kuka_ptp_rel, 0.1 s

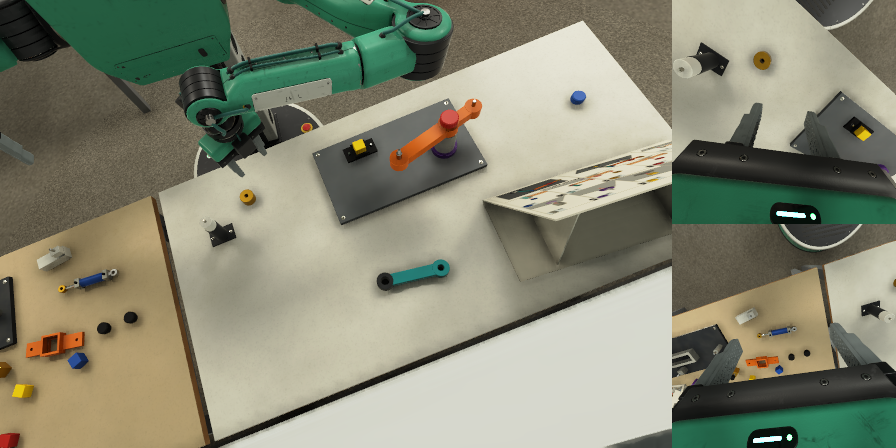R joints 113 65 -79 126 118 -109 67, 399 -292 320, 0 0 -100, 0 100 0, 110. L joints 87 40 -77 126 94 -100 119, 435 129 169, 0 1 -100, -54 84 0, 53. Torso joints 563. Camera 899 310 891, -36 -5 -93, 23 96 -14

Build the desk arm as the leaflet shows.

L: PTP_REL {A1 -1.16, A2 -1.93, A3 -1.12, A4 -0.54, A5 -1.91, A6 0.79, A7 1.82}
